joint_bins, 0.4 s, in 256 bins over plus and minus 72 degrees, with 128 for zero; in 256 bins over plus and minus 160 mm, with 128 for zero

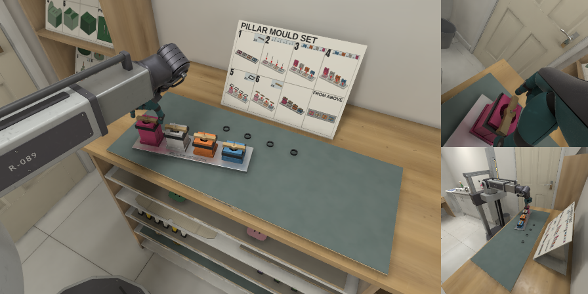R joints -6 86 119 35 -100 -110, 578 154 121, -1 1 -100, -46 89 1, 48, tips 15 1 122, 15 93 122, 7 34 82, -8 30 73, -18 31 63. Torso joints 708. Base. Camera 268 -484 710, 47 48 -74, 69 -72 -3

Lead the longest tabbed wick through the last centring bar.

129 136 108 129 127 132 131 128 128 128 128 128 128 128 129 129 128 128 131 128 129 131 128 128 128 128
